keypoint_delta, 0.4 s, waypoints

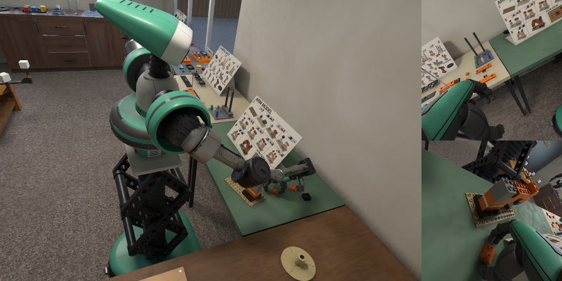R 403 865 783, 11 99 11, -95 7 29, 50, tips 15 14 124, 24 79 125, 6 79 125, -10 40 66, -22 39 59. L -265 741 1298, 10 98 -14, -91 3 -41, 50, tips 15 -14 124, 24 -79 125, 7 -79 125, -10 -40 66, -21 -39 59. Base. Camera 884, 7 60 79, 99 -11 0

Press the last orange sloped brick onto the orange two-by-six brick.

R501500500485501503512498496t500507500i500491500m500493500r500500499l500500500 L500500499496500500504500504t500500500r500500499l500500500 B500500500
